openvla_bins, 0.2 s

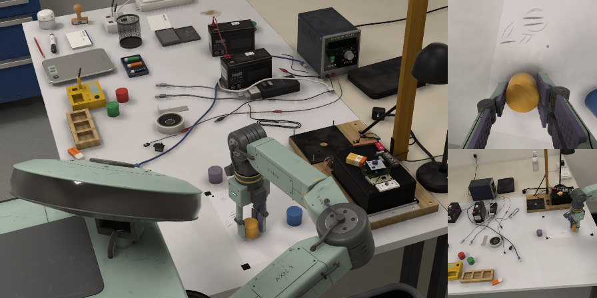R 63 184 1704, 4 81 58, 82 -36 44, 37. Camera 1174, -4 -81 -58

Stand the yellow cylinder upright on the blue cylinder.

128 122 122 128 128 128 60
